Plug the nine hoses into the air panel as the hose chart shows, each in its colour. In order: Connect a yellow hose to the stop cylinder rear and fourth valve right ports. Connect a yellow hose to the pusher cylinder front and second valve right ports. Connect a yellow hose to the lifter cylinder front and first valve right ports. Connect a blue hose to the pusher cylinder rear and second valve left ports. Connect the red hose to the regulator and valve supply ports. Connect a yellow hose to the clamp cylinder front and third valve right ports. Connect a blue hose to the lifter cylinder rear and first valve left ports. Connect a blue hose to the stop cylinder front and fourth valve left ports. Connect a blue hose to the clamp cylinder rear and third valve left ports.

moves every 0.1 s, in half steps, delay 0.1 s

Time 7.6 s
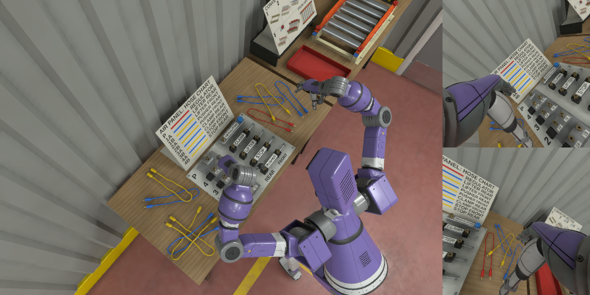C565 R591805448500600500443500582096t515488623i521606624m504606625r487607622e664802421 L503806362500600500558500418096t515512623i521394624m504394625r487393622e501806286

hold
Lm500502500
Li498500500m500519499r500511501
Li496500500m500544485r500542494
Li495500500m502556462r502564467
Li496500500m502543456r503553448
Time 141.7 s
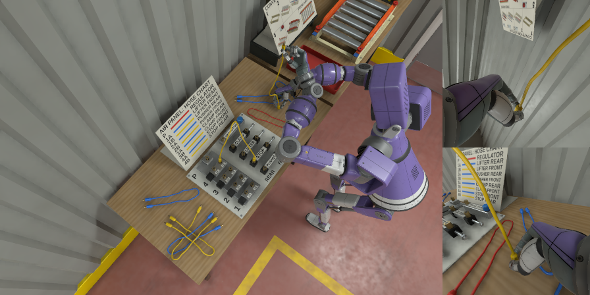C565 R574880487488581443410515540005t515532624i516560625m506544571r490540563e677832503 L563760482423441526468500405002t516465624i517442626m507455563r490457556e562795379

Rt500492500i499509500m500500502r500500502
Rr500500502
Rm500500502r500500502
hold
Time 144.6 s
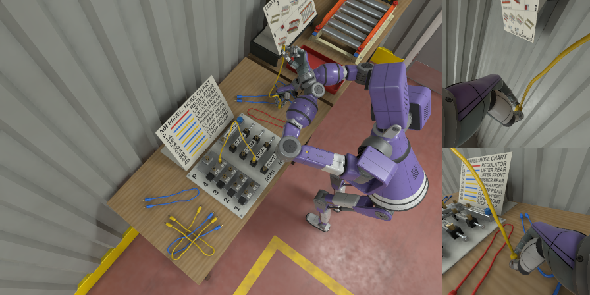C565 R574876487482583447409506541002t514533624i516557625m507544564r490542557e680832504 L563761482420446526468501405002t516465624i517442626m507455563r490457556e562795380

R504452500504498511500t504526490m500501499r500501499 L502514496491500473500e503486504
R508452502502496505500 L503514495491498469500e503482504
R511454501499494502500 L503514495490498466500e503480504
R513458502497492501500 L503512495489498463500
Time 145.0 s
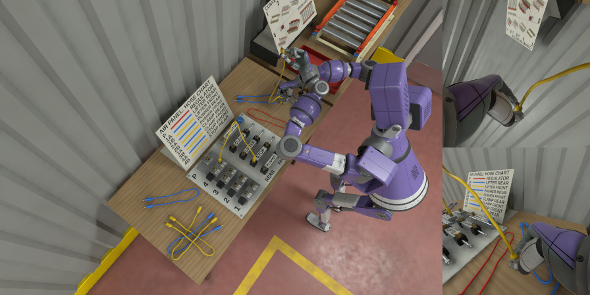C565 R576866487478583448408500539002t515533624i516557625m507545563r490543556e684829506 L563765481411465529469501405002t516465624i517442626m507455563r490457556e563792380

R515462501497490501500 L501510494487496462500
R516460503497490501500e512478508 L502508492489496463500
R516466503497492501500 L500510491489496463500
R516464503497492501500 L498508490490496462500
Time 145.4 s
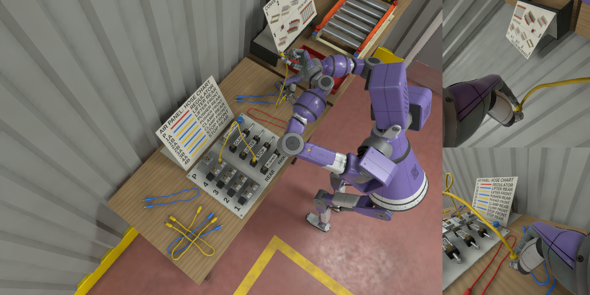C565 R579858488480582446406500533002t515533624i516557625m507545563r490543556e686826508 L563769480404492528471501404002t516465624i517442626m507455563r490457556e564788382

R517466502497490501500 L497508492488496461500
R517466502498490499500 L499508493490496462500
R517466502498490499500 L499508493490494462500
R517464502497490501500 L497510492490494462500t505475490
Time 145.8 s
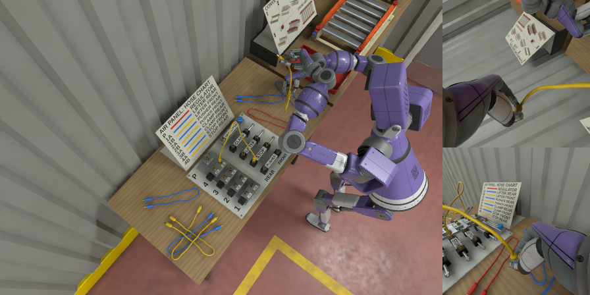C565 R583851488484581443404500527002t514533624i516557625m507545563r490543556e688823509 L563772478406521525475501403002t516465624i517442626m507455563r490457556e565785384

R518464504497490501500 L497510492491496460500
R516464503497490501500 L497510492492496462500
R516464503498490499500 L495510491492496462500
R516466503498490499500 L495510493493496461500
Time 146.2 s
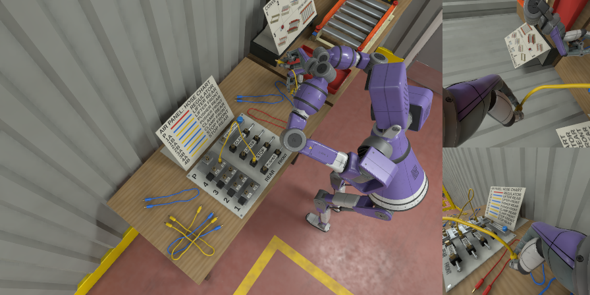C565 R586843488487580441402499520002t514533624i516557625m507545563r490543556e689821510 L562775476414548519478501402002t516466624i517442626m507455563r490457556e566784386

R517466502497490501500 L495510493493496461500
R517466502497492501500 L496510494494496463500
R516464503497492501500t505526489 L495510493494496463500e504494506
R517464502496490498500 L494512490493496461500e503494504
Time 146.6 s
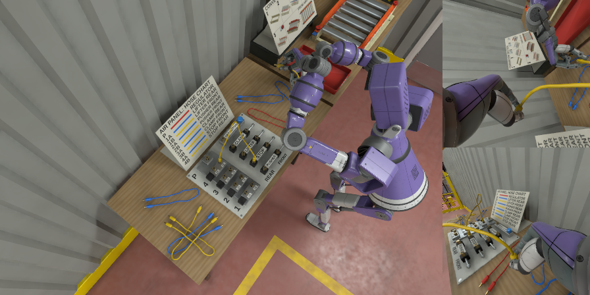C565 R590836489491579439401499514002t514533624i516557625m507545563r490543556e690819510 L562778474431571514481501402002t516466624i517442626m507455563r490457556e567784387

R517466502496490498500 L494512490493496461500
R516466503498490499500e503482504 L493512492494496462500
R516464503497490501500 L495512493494496462500
R517464502497490501500 L495512493494496462500
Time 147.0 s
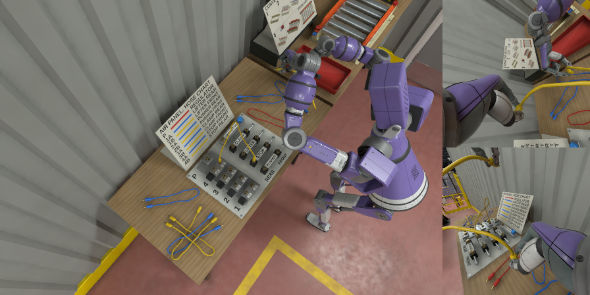C565 R594829489496578437400500507002t515533624i516557625m507545563r490543556e690815511 L561781472453588509484501401002t516465624i517442626m507455563r490457556e567784388

R517464502498490499500 L493514492494496462500
R516466503498492499500 L493514492496494462500
R516464503498492499500 L493514492494494462500
R516464503498490499500 L493514492494496462500
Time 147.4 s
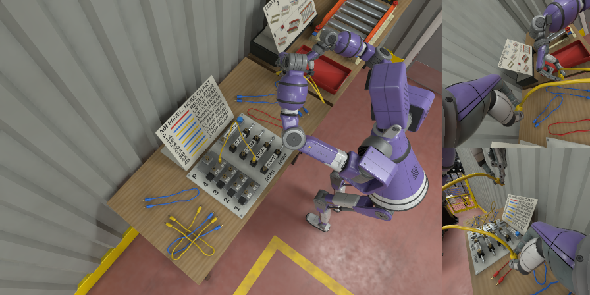C565 R598821490500577436400500500002t515533624i516557625m507545563r490543556e690813511 L561784470480598504488501401002t517465624i517442626m507455563r490457556e567785390

R517466502497490501500 L493514492496496462500
R517466502496490500500 L491516491497496461500
R517464502496490498500 L493516492497496461500
R515464501498490499500 L493516492497496461500
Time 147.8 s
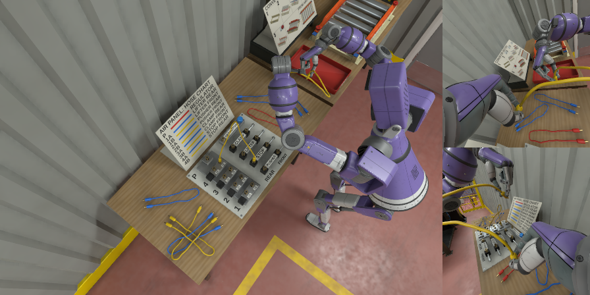C565 R601814490504575434400500493002t515533624i516557625m507545563r490543556e689810512 L561787468508600501491501400002t517465624i517442626m507455563r490457556e567787391

R517466502498490499500 L494518490497496461500
R517464502498490499500 L494518490497496461500
R516464503498492499500 L493518492499496462500
R516466503498492499500 L493518492499496462500
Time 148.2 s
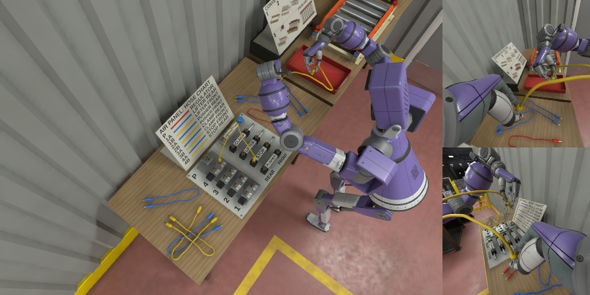C565 R605806491509575434401500486002t515533624i516557625m507545563r490543556e687807512 L561791466536593499494501400002t517465624i517442626m507455563r490457556e567791391

R516466503497490501500 L494518490496496462500
R515468501497490501500 L494518490497496465500
R513472500498492499500e496480500 L495516493498496468500
R511476501498494499500 L495514493500498473500
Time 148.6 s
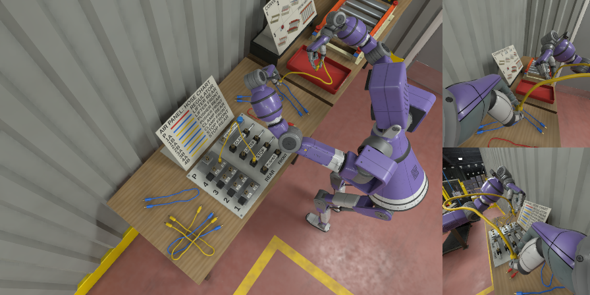C565 R609799491513574434402499480002t515533624i516557625m507545563r490543556e686804512 L560794465559580499498501400002t517465624i517442626m507455563r490457556e566795392

R508482502498496499500 L498508495500498482500
R506490501 L499506497499498488500
R503494499500498500500 L500504500499500493500
L500502500
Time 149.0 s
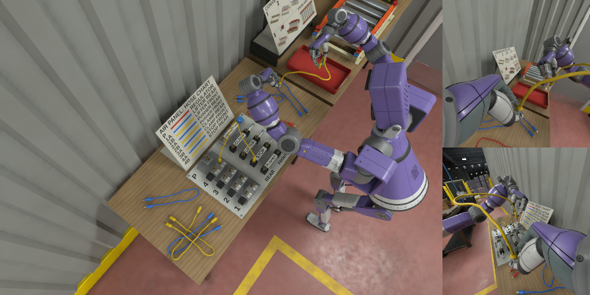C565 R610796491515573434403500477002t515534624i516557625m507545563r490543556e685801512 L560795464569572500499501400002t517465624i517442626m507455563r490457556e566799391

hold
hold
hold
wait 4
B499504503
